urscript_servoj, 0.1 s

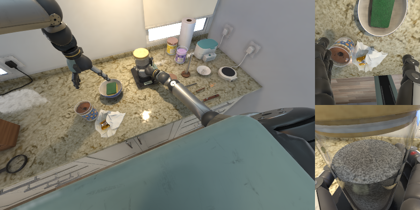R joints 19 20 -21 82 -8 -9 115, 773 -167 101, 93 34 -14, 34 -94 0, 93, tips 0 -56 145, 23 54 147, 0 55 147, -23 56 147. L joints 116 17 -122 80 -71 28 -129, 613 135 213, 0 0 -100, -18 -98 0, 126, tips 0 76 145, 23 -74 147, 0 -74 147, -23 -74 147. Torso joints 842. Camera 119 -25 643, 47 -19 -86, -37 -93 0
servoj([0.3358, 0.3480, -0.3589, 1.4272, -0.1482, -0.1563, 2.0099]) # right
rq_move(66) # right
set_thumb([0.000, -0.056, 0.145]) # right
set_index([0.023, 0.054, 0.147]) # right
set_middle([0.000, 0.055, 0.147]) # right
set_ring([-0.023, 0.056, 0.147]) # right
servoj([2.0248, 0.3013, -2.1261, 1.3961, -1.2368, 0.4910, -2.2600]) # left
rq_move(0) # left
set_thumb([0.000, 0.076, 0.145]) # left
set_index([0.023, -0.074, 0.147]) # left
set_middle([0.000, -0.074, 0.147]) # left
set_ring([-0.023, -0.074, 0.147]) # left
set_torso([0.842])

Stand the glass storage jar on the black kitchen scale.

servoj([0.3349, 0.3486, -0.3586, 1.4271, -0.1498, -0.1585, 2.0119]) # right
rq_move(60) # right
set_thumb([0.000, -0.058, 0.145]) # right
set_index([0.023, 0.057, 0.147]) # right
set_middle([0.000, 0.058, 0.147]) # right
set_ring([-0.023, 0.059, 0.147]) # right
set_thumb([0.000, 0.075, 0.145]) # left
set_middle([0.000, -0.073, 0.147]) # left
